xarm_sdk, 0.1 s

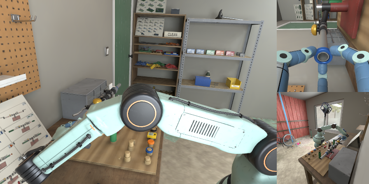R 600 -90 1027, 2 -100 0, 51 0 -86, 26, tips 0 -21 146, 19 11 146, -18 10 146. Base. Camera 251 492 1410, 17 -93 -34, -98 -20 5
arm.set_servo_cartesian([600.5, -89.9, 1027.3, -89.7, 30.7, -178.9])
arm.set_gripper_position(154)
arm.move_thumb(0.0, -20.7, 145.8)
arm.move_index(19.0, 10.9, 146.3)
arm.move_middle(-17.7, 9.5, 146.2)
base.move(0.0, 0.0, 0.0)

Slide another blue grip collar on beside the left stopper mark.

arm.set_servo_cartesian([600.4, -97.4, 1027.3, -89.7, 30.7, -178.9])
arm.set_gripper_position(65)
arm.move_thumb(0.0, -3.0, 137.0)
arm.move_index(-4.4, -2.1, 132.9)
arm.move_middle(6.1, -3.3, 131.4)
base.move(0.0, -0.2, 0.0)
